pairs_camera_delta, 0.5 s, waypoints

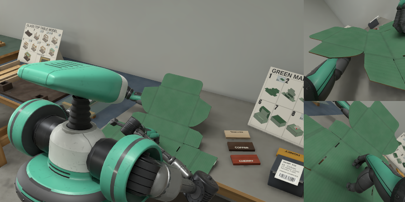R -22 205 1308, 6 84 55, 55 -48 68, 57, tips 15 10 124, 24 82 125, 6 82 125, -10 40 66, -22 39 60. L -8 65 1534, 42 83 36, -88 29 37, 29, tips 55 -104 75, 26 -142 99, 5 -154 102, -17 -145 97, -40 -123 85. Base. Camera 1629, -2 -88 -48

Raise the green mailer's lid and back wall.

R: position x=+3 y=+6 z=+14 rotation rx=+0.9 ry=+3.4 rz=+0.2 grip=-18 thumb thumb_x=+0 thumb_y=+9 thumb_z=+0 index index_x=+0 index_y=-7 index_z=+0 middle middle_x=+0 middle_y=-6 middle_z=+0 ring ring_x=+0 ring_y=+0 ring_z=-1 little little_x=+0 little_y=+0 little_z=+0 | L: position x=+1 y=-1 z=+1 rotation rx=+0.0 ry=+0.0 rz=+0.1 grip=-1 thumb thumb_x=+0 thumb_y=+0 thumb_z=+0 index index_x=+0 index_y=-3 index_z=-4 middle middle_x=+0 middle_y=-1 middle_z=-1 ring ring_x=+0 ring_y=+0 ring_z=+0 little little_x=+1 little_y=+0 little_z=+0 | base forward=+0 left=+0 turn_left=-0.1
